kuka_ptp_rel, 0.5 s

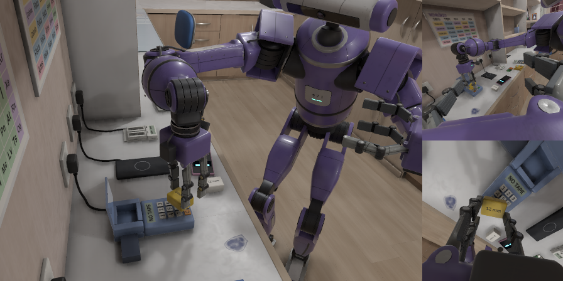R joints 104 64 -54 91 -94 100 -116, 656 -166 105, -1 1 -100, -24 -97 -1, 54. L joints 56 50 22 110 -49 86 -39, 500 148 314, -9 -99 -7, -100 9 3, 128. Torso joints 280. Camera 1193 167 640, -76 -38 -53, -49 87 7

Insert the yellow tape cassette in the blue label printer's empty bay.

R: PTP_REL {A1 0.95, A2 -0.53, A3 0.07, A4 -15.38, A5 -2.25, A6 -0.85, A7 11.07}
R: GRIP(46.1)
L: PTP_REL {A1 -0.02, A2 0.01, A3 0.02, A4 0.05, A5 0.01, A6 -0.01, A7 0.02}
